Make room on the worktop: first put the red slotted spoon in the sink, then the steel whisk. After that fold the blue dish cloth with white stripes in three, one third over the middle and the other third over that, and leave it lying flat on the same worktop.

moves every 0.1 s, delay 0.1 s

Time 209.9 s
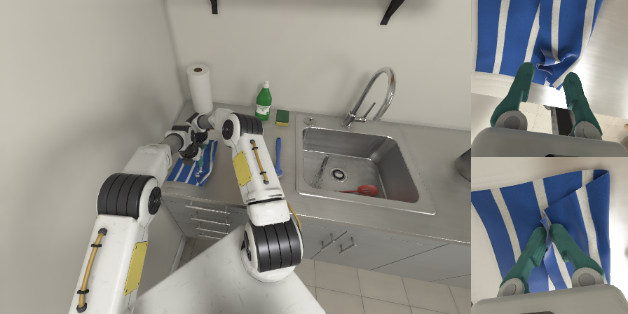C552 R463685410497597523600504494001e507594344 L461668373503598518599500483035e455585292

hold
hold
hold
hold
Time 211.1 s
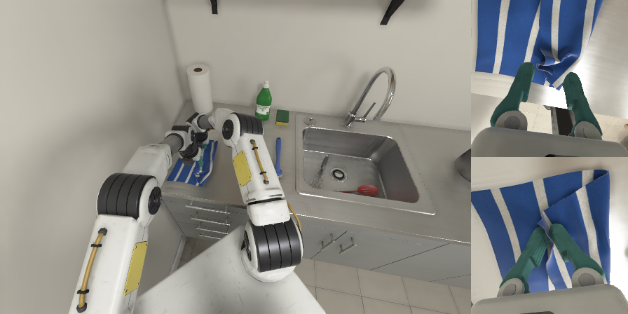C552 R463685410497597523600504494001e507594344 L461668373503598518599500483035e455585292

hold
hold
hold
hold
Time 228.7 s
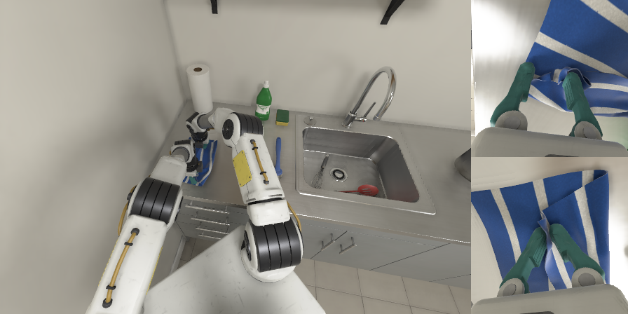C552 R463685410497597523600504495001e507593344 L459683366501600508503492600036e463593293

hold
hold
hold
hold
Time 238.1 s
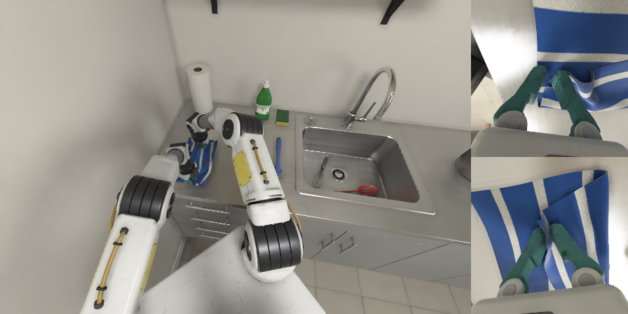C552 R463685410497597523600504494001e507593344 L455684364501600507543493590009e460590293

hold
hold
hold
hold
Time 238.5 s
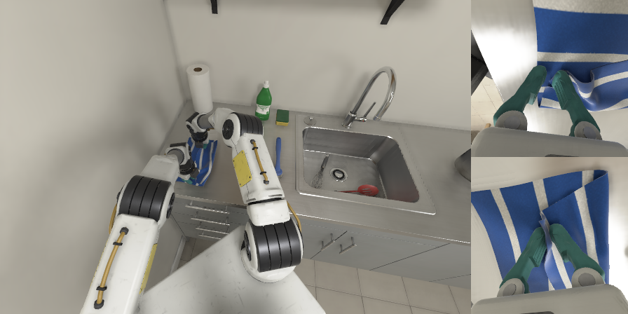C552 R463685410497597523600504494001e507593344 L455684364501600507543493590009e460590293

hold
L497499498500501500500
L495500498500502500500
L492500498500504501500
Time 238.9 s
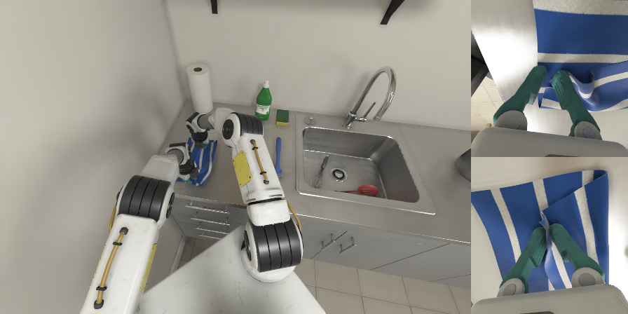C552 R463685410497597523600504494001e507593344 L455684363501600507544493590009e460590293

L491500497500505501500
L490499496500505500500
L490499496501505500500
L490500497501504500500
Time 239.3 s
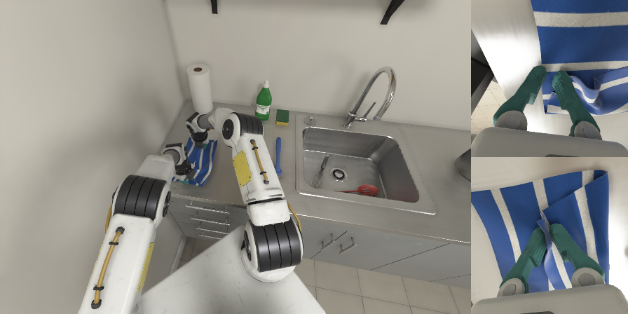C552 R463685410497597523600504494001e507593344 L451685363501600507550494587009e458590293

L492500497500503500500
L495499497
hold
L499499499
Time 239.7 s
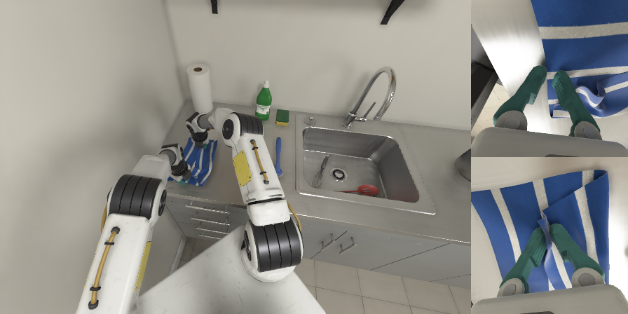C552 R463685410497597523600504494001e507593344 L449685362501600507553493585009e456589293

hold
hold
hold
hold
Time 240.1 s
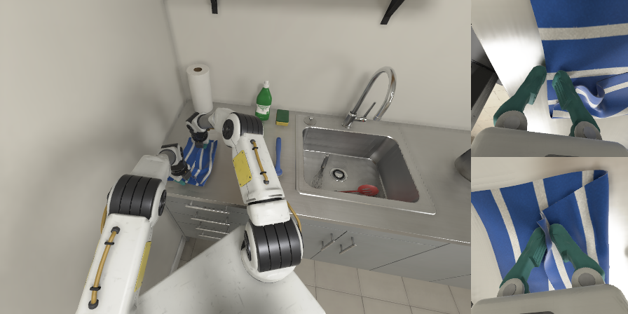C552 R463685410497597523600504494001e507593344 L449685362501600507553493585009e456589293

hold
hold
hold
hold
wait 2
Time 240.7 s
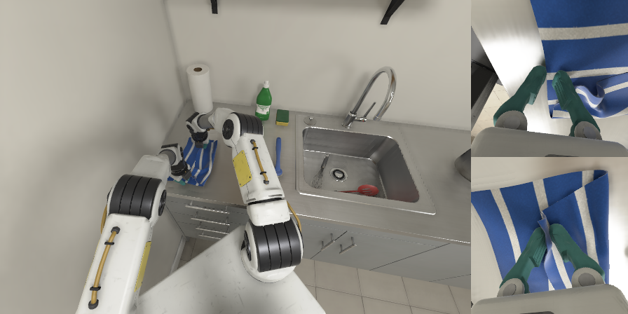C552 R463685410497597523600504494001e507593344 L449685362501600507553493585009e456589293

hold
hold
L500499498
hold
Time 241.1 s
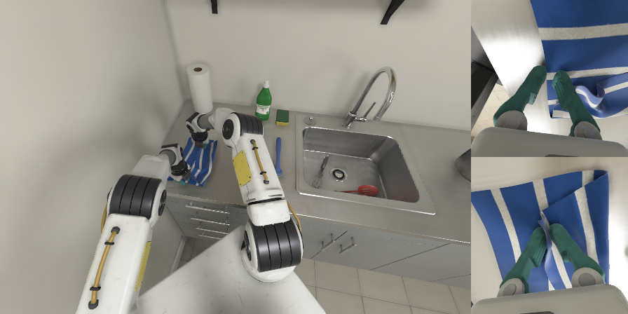C552 R463685410497597523600504494001e507593344 L449685362501600507553493585009e456589293

hold
hold
hold
hold
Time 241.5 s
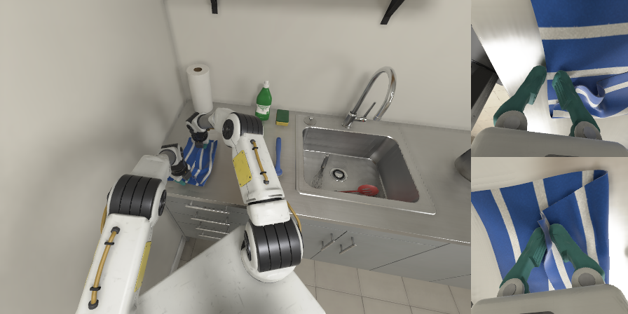C552 R463685410497597523600504494001e507593344 L449685362501600507553493585009e456589293

hold
R500498499 L500496498500502501500
R501497499500501499500 L500492498500505501500
R502496500 L501488498501508501500
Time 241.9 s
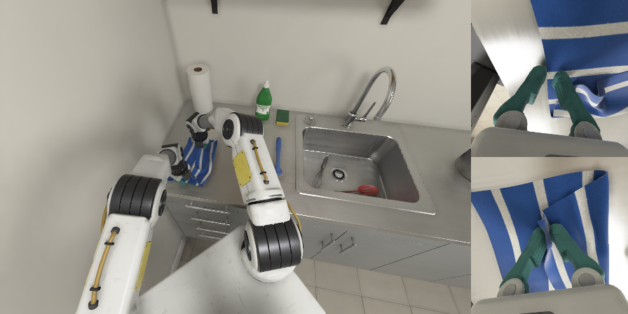C552 R463684410497597523600504494001e507593344 L449684362501600507554494584009e456589293

R502496501501501499500 L501486498501510500500e502493497
R503495502501502499500 L503486498500514501500e502493497
R504495503501502498500 L504487499500517501500e500495498
R504495503501502498500 L506489499500519501500
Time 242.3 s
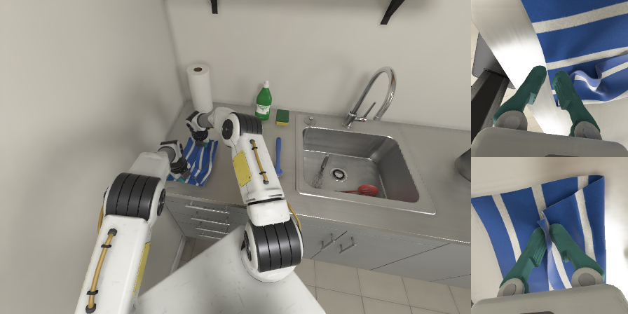C552 R464683411499597524600503492001e506593344 L450679362501600507567494574009e457586292

R504497503502502498500 L506492499501519501500
R504496503502502499500 L508493499501519501500
R503496502501502499500 L509494499501518501500
R503497502501502499500 L510495499500518502500
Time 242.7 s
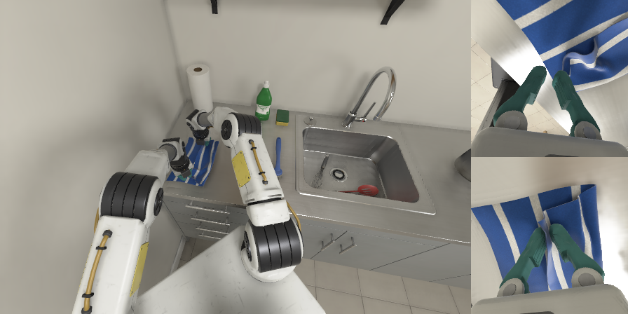C552 R465682413502597526599501490001e506593344 L453676362501600508584494554009e457583291

R503498502501502499500 L511496499500519502500
R504498502501502499500 L511497499500519501500
R504498502501502498500 L510498499501519501500
R505499501501502498500 L510498499501518501500
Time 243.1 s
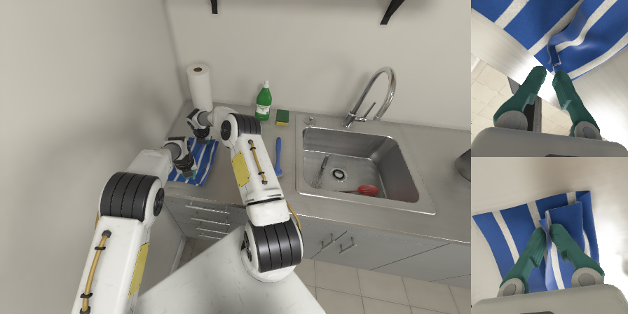C552 R467682414504596527599500487001e505593344 L457675362501600508595496531009e457583290

R505499501501502499500 L510499498501518501500
R505500501501502499500 L510500498501519501500
R504500502 L510500498501519502500
R504500502501501499500 L510501497500517502500
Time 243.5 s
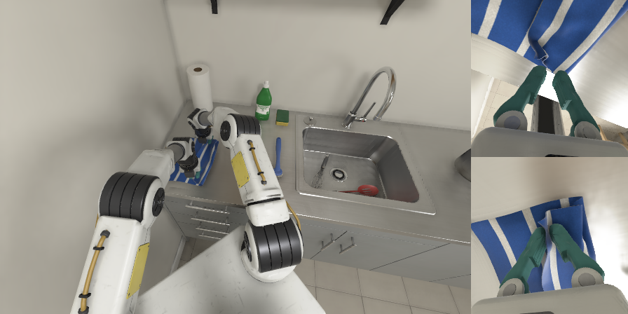C552 R469682416506596528599498484001e505594344 L461675362502600509600498505009e457583290

R504500502501501499500 L510501497500515501491
R504500500501501499500 L508501498500512501500
R503500499501501499500 L505500498501509501500
hold
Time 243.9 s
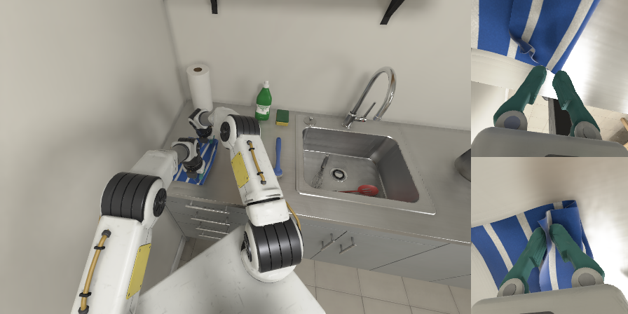C552 R470683417508596528599497483001e505595344 L464676362501600509599500486009e458583290

L501499498
hold
hold
hold
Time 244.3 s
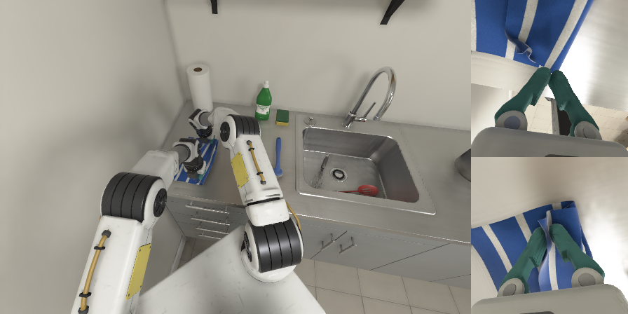C552 R471683417508595529598497483001e505595344 L465676362501600509599500483000e458583290

hold
hold
hold
hold
hold
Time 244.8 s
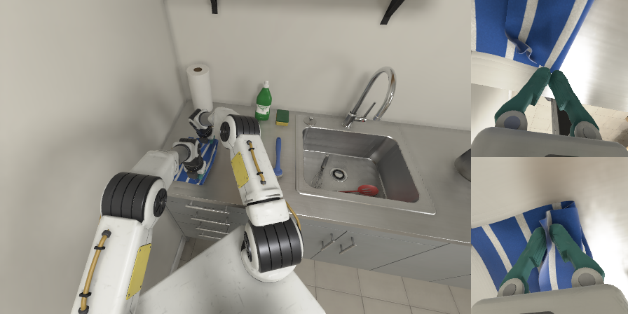C552 R471683417508595529598497483001e505595344 L465676362501600509599500483000e458583290

hold
hold
hold
hold
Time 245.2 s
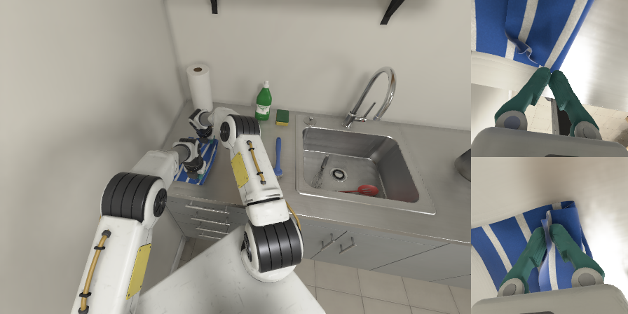C552 R471683417508595529598497483001e505595344 L465676362501600509599500483000e458583290

hold
hold
hold
hold
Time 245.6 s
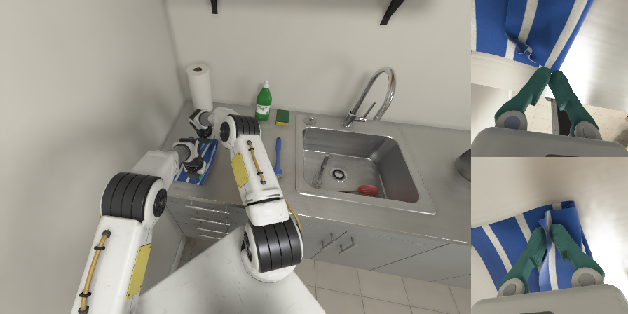C552 R471683417508595529598497483001e505595344 L465676362501600509599500483000e458583290

hold
hold
hold
hold
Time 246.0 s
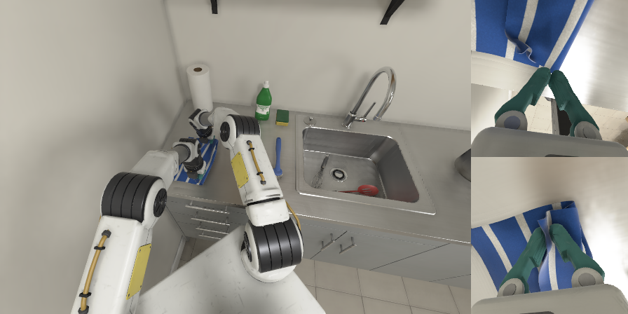C552 R471683417508595529598497483001e505595344 L465676362501600509599500483000e458583290

hold
hold
hold
hold
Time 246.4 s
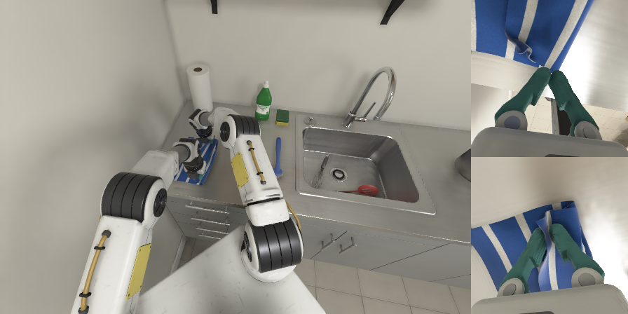C552 R471683417508595529598497483001e505595344 L465676362501600509599500483000e458583290

hold
hold
hold
hold
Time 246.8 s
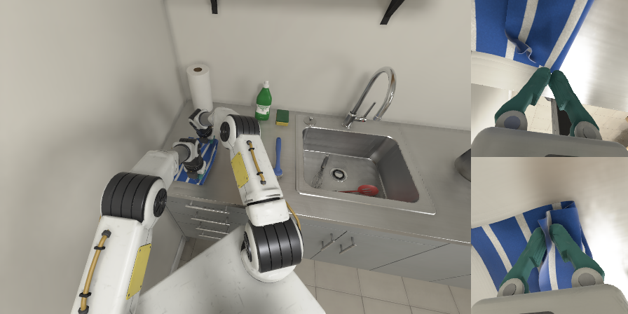C552 R471683417508595529598497483001e505595344 L465676362501600509599500483000e458583290

hold
hold
hold
hold
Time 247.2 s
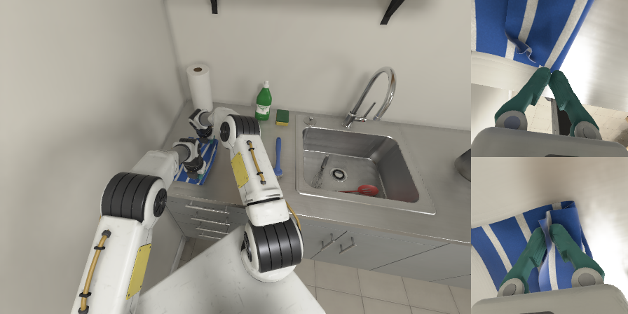C552 R471683417508595529598497483001e505595344 L465676362501600509599500483000e458583290

hold
hold
hold
hold
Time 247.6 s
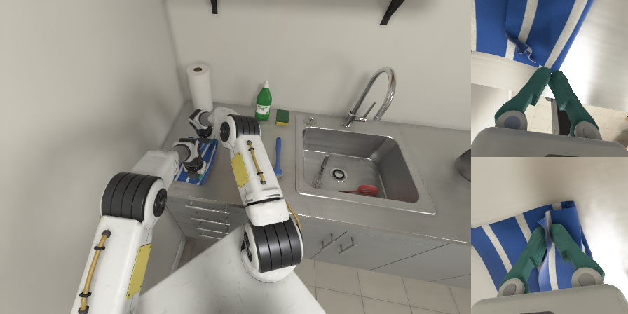C552 R471683417508595529598497483001e505595344 L465676362501600509599500483000e458583290

hold
hold
hold
hold
hold
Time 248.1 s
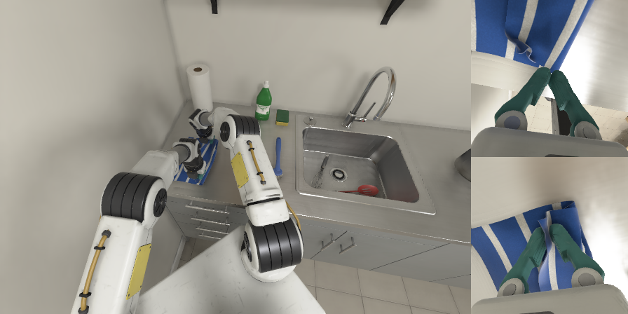C552 R471683417508595529598497483001e505595344 L465676362501600509599500483000e458583290

hold
hold
hold
hold
hold
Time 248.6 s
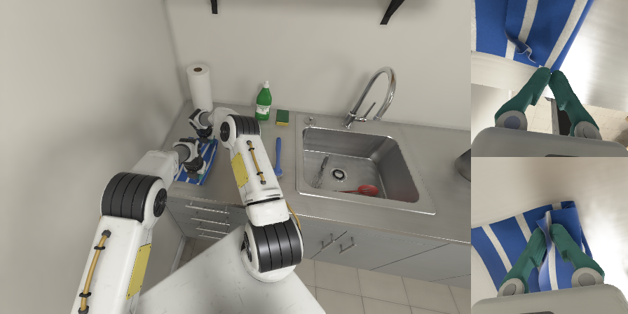C552 R471683417508595529598497483001e505595344 L465676362501600509599500483000e458583290

hold
hold
hold
hold
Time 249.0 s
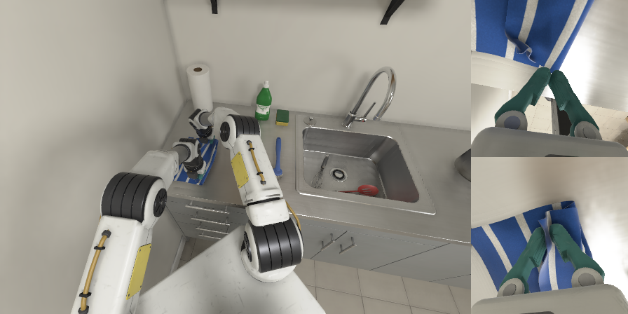C552 R471683417508595529598497483001e505595344 L465676362501600509599500483000e458583290

hold
L499500503500502500500
L498501508500504500500
L497503514500507499500
L496505519500509499500
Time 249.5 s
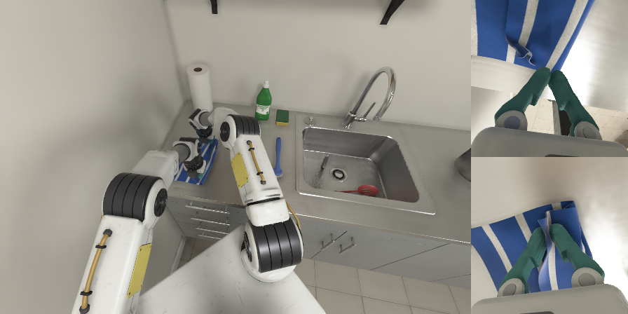C552 R471683417508595529598497483001e505595344 L465676363501600509598500482000e458585291

L494509519500511500500
L492511516501510500500
L493510510501507500500
L496506504501504500500
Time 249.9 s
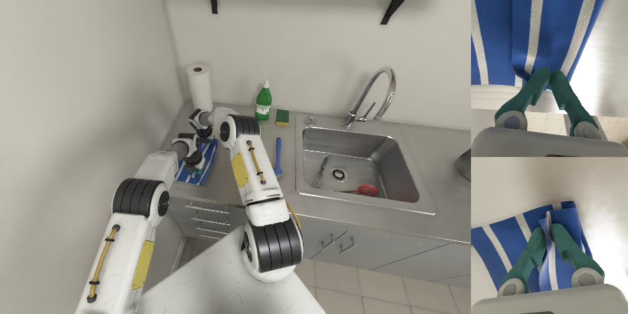C552 R471683417508595529598497483001e505595344 L462680371503600508595500468000e455596295

L498502501
L500500499501501500500
hold
hold
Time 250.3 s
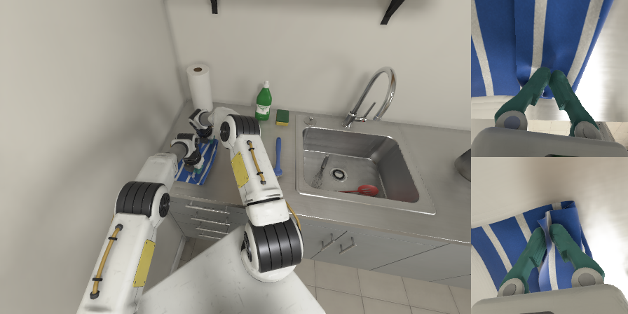C552 R471683417508595529598497483001e505594344 L462682373503600508593500464000e454599296

hold
hold
hold
hold
hold
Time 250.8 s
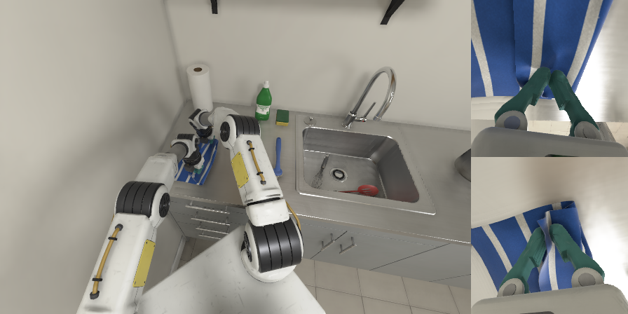C552 R471683417508595529598497483001e505595344 L462682373503600509593500464000e454599296

hold
hold
hold
hold
hold
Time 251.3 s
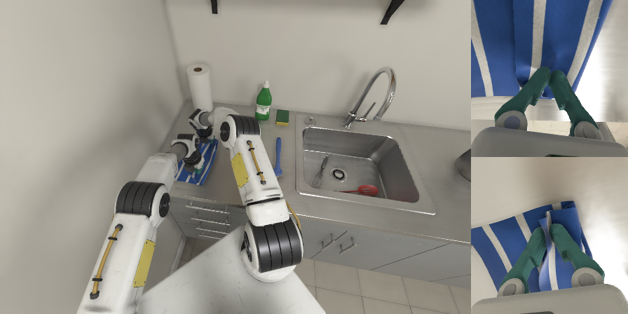C552 R471683417508595529598497483001e505595344 L462682373503600509593500464000e454599296

hold
hold
hold
hold
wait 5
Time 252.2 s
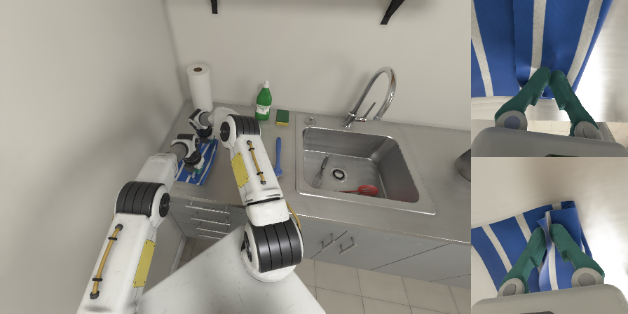C552 R471683417508595529598497483001e505595344 L462682373503600509593500464000e454599296

hold
hold
hold
hold
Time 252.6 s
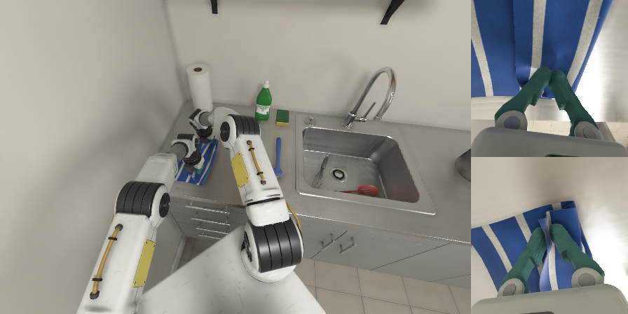C552 R471683417508595529598497483001e505594344 L462682373503600509593500464000e454599296

hold
hold
hold
hold
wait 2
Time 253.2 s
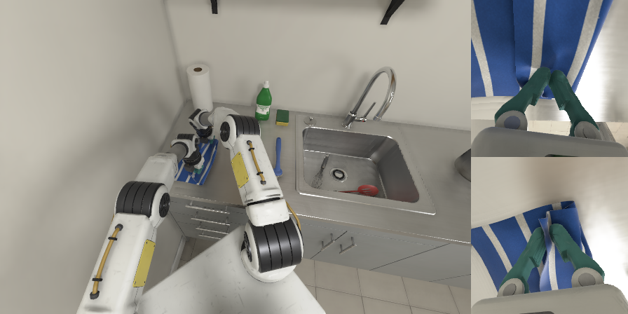C552 R471683417508595529598497483001e505594344 L462682373503600509593500464000e454599296

hold
hold
hold
hold
hold
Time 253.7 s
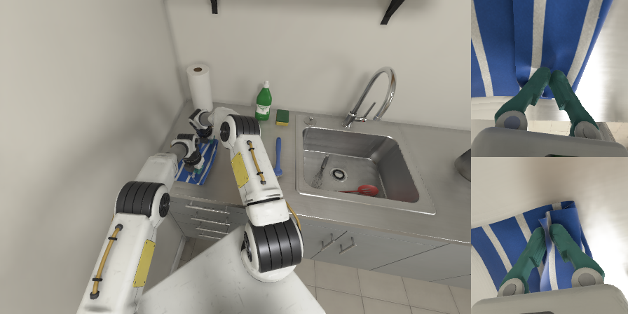C552 R471683417508595529598497483001e505594344 L462682373503600509593500464000e454599296

hold
hold
hold
hold
hold
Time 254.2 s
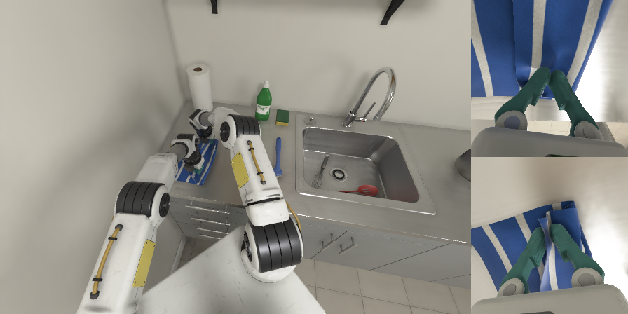C552 R471683417508595529598497483001e505594344 L462682373503600509593500464000e454599296

hold
hold
hold
hold
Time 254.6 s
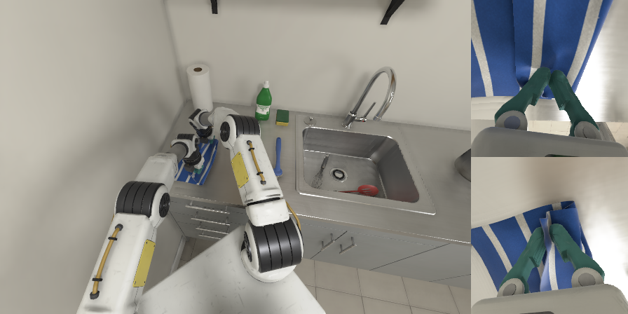C552 R471683417508595529598497483001e505594344 L462682373503600509593500464000e454599296

hold
hold
hold
L498500499503500500500
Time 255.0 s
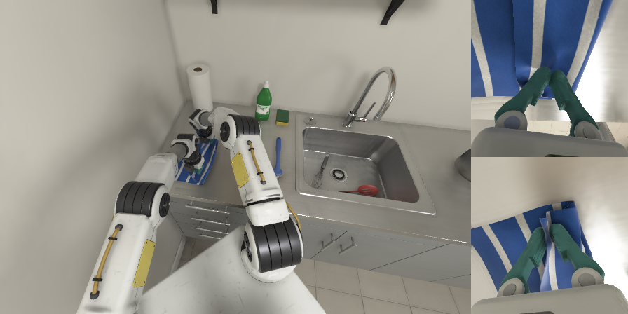C552 R471683417508595529598497483001e505595344 L462682373503600509593500464000e454599296

L497501498506500500500
L497501497508501500500
L497502496508501500500
L496502494
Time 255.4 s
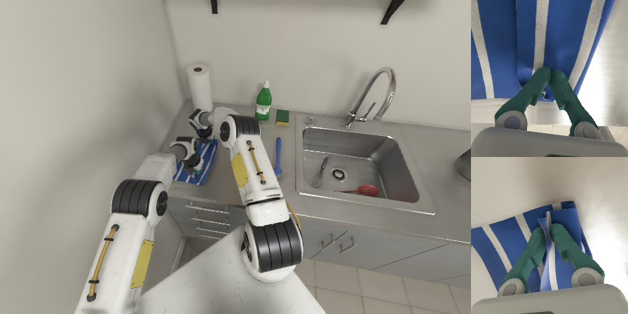C552 R471683417508595529598497483001e505595344 L461683372503599515593502464000e454595295

L494501492502500500500
L493499491
L492499489
L492499489
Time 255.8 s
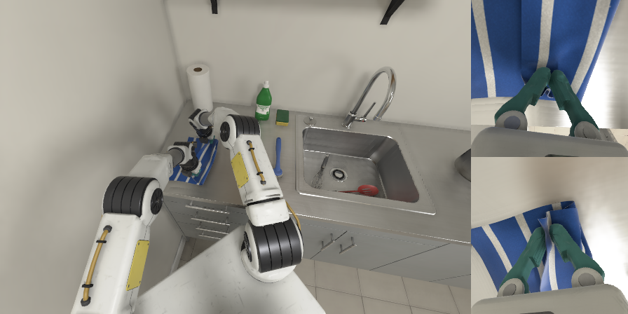C552 R471683417508595529598497483001e505595344 L459684370503598520593504464000e453590294

L492499489
L491499489
L491499488
L490499488
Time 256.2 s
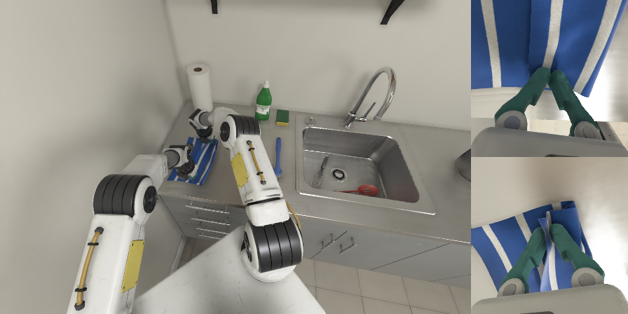C552 R471683417508595529598497483001e505595344 L456684367503598520593504464000e451587292

L490498489
L490498489
L491498489
L491499489
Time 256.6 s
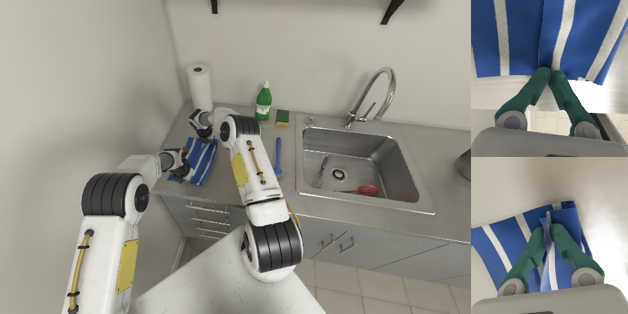C552 R471683417508595529598497483001e505595344 L452683363503598520593504464000e449583291

L490499489
L490499489
L490497491
L491494493
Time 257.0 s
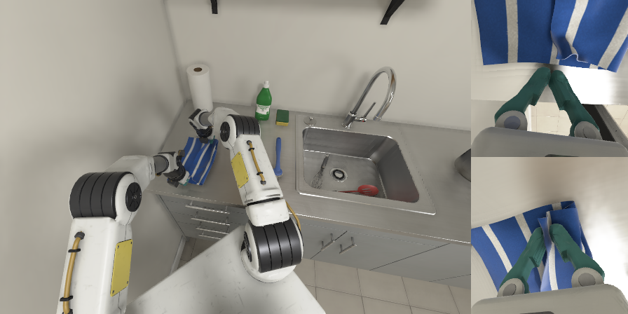C552 R471683417508595529598497483001e505595344 L448683359503598520593504464000e447580290

L492491495
L493488497
L494488498
L496492498
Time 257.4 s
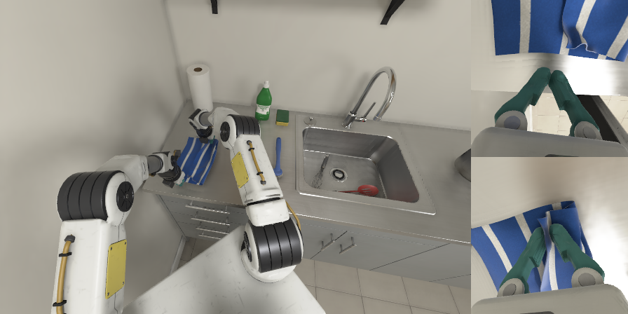C552 R471683417508595529598497483001e505595344 L445680357503598520593504464000e445577288

hold
hold
hold
hold
